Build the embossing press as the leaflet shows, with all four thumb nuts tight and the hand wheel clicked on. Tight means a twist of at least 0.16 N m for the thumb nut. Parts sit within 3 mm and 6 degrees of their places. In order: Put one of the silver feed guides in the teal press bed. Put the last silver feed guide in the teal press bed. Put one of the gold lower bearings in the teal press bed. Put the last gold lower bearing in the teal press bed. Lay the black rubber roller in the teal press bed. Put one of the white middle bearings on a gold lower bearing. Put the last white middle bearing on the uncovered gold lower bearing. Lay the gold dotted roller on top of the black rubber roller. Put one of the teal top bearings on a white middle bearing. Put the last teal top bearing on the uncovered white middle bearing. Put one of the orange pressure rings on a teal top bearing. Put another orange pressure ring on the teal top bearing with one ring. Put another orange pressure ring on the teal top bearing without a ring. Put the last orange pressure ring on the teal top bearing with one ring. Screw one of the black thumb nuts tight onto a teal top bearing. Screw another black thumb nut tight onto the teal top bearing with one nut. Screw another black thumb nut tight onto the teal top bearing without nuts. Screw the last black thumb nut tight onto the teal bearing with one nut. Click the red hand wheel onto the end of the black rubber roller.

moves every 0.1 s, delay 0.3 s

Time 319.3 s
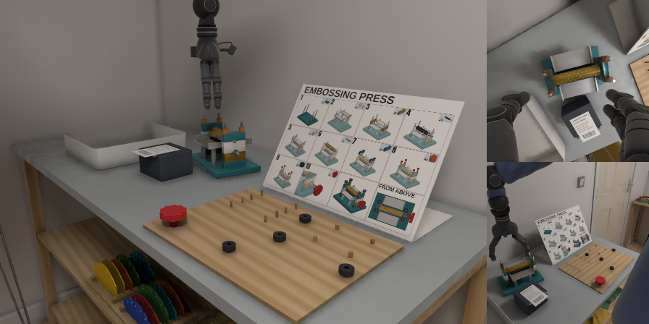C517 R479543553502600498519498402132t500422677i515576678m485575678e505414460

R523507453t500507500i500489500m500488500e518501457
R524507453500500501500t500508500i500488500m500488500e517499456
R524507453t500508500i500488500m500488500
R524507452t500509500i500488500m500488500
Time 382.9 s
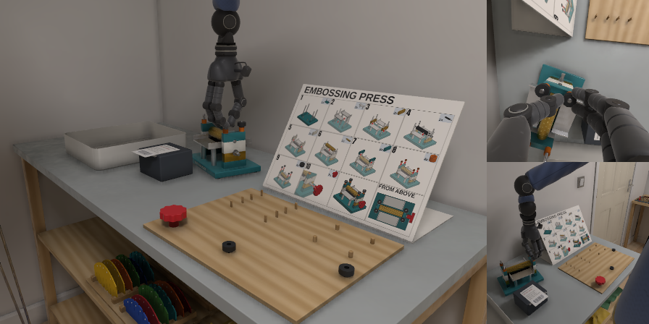C517 R490555534500600500412500452013t500482677i515516678m485517678e514422439

R498499500500545500500
R498499500500548500500e500516496
R498499500500548500500
R497499500500548500500
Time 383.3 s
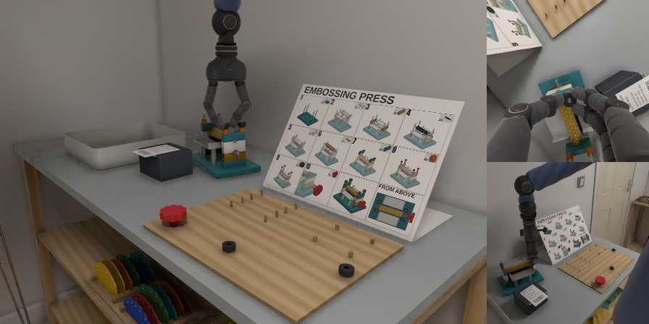C517 R490555534500600501402500518013t500482677i515516678m485517678e514428437

R497499501500549500500
R498499501500549500500e498517499
R498499501500548500500
R498499501500547499500
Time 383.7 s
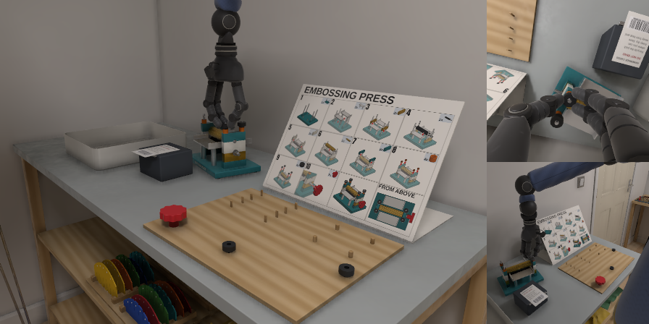C517 R490555533500600501440499580013t500482677i515516678m485517677e514435434

R498499501499547500500e498513499
R498499502500547500500
R498499502500547499500
R498499502500546500500
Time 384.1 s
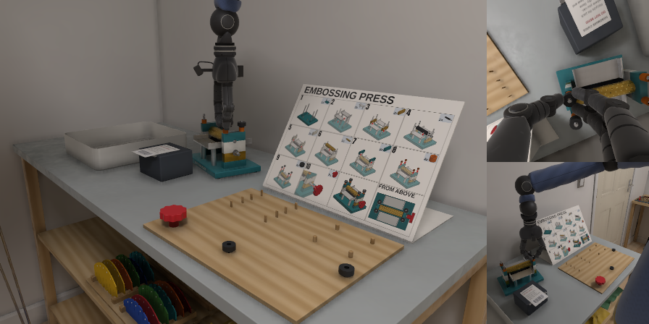C517 R490555533500600500500500600012t500482677i515516678m485517677e514441433

R499499502500546500500e497512500
R499499502500543499500
R499499501500526499500
R499499501500509500500
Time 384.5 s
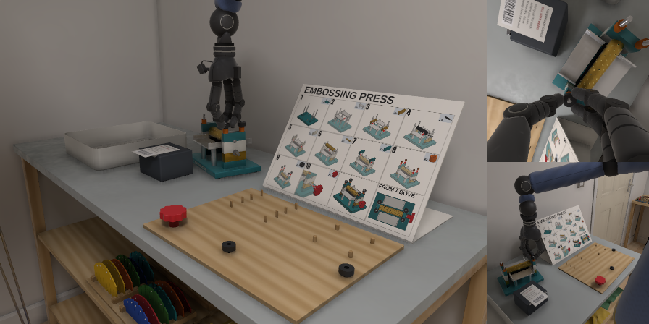C517 R489555533500600500566500575013t500481677i515516678m485517677e513446432

hold
hold
R499498501t500506498i500497499m500497499e501493502
R499496501500496499500t500499500i500499500m500499500e503484503
